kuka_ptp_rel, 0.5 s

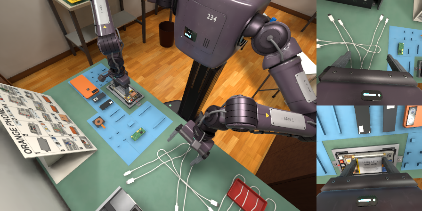R joints 98 54 -123 118 -64 -8 -31, 383 -232 31, 0 0 -100, 2 -100 0, 82. L joints 32 61 -31 126 -84 -29 134, 451 223 124, 39 -15 -91, -3 -99 15, 110. Torso joints 744. Base. Camera 676 269 719, -43 -35 -83, -69 72 6

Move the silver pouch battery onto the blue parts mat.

R: PTP_REL {A1 -0.69, A2 0.00, A3 0.52, A4 -0.35, A5 -0.08, A6 -0.23, A7 -0.26}
R: GRIP(65.8)
L: PTP_REL {A1 -0.51, A2 0.04, A3 -0.14, A4 -0.18, A5 0.67, A6 -0.36, A7 -0.52}
SET_torso({t1 3.2})
